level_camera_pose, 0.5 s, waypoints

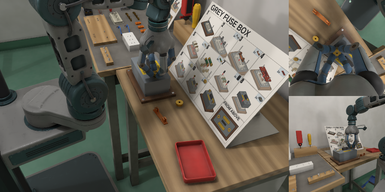R 40 531 743, 0 100 0, -36 0 93, 19, tips 0 -19 156, 19 0 157, 0 19 156, -19 0 156. Base. Camera 633, 0 65 76, 100 0 0
R510633436500600500464500593019t500500500i500500500m500500500r500500500 B500500500

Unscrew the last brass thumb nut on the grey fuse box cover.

R510632436500600500400500508004t500508496i485500492m500486493r515500492
